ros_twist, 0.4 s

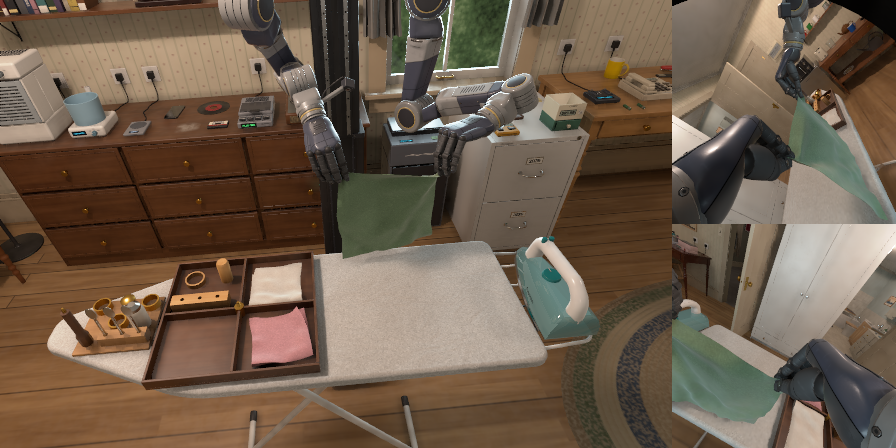R 346 -25 1148, 21 27 -94, 97 6 23, 0, tips 16 42 126, 22 53 126, 4 48 126, -12 47 122, -28 49 109. L 347 204 1146, 29 -39 -88, -20 87 -45, 0, tips 13 -42 124, 22 -48 125, 4 -52 128, -13 -47 122, -28 -49 109. Base. Camera 1123 -77 1649, -77 3 -64, 8 100 -5

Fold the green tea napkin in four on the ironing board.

right_twist: {linear: {x: -0.017, y: 0.013, z: -0.006}, angular: {x: -0.02, y: 0.00, z: 0.00}}
right_gripper: {position: 0.000}
right_thumb: {thumb_x: 0.000, thumb_y: 0.000, thumb_z: 0.000}
right_index: {index_x: 0.000, index_y: 0.000, index_z: 0.000}
right_middle: {middle_x: 0.000, middle_y: 0.000, middle_z: 0.000}
right_ring: {ring_x: 0.000, ring_y: 0.000, ring_z: 0.000}
right_little: {little_x: 0.000, little_y: 0.000, little_z: 0.000}
left_twist: {linear: {x: -0.017, y: 0.015, z: -0.007}, angular: {x: 0.02, y: -0.04, z: 0.02}}
left_gripper: {position: 0.000}
left_thumb: {thumb_x: 0.000, thumb_y: 0.000, thumb_z: 0.000}
left_index: {index_x: 0.000, index_y: 0.000, index_z: 0.000}
left_middle: {middle_x: 0.000, middle_y: 0.000, middle_z: 0.000}
left_ring: {ring_x: 0.000, ring_y: 0.000, ring_z: 0.000}
left_little: {little_x: 0.000, little_y: 0.000, little_z: 0.000}
cmd_vel: {linear: {x: 0.000, y: 0.000}, angular: {z: 0.000}}
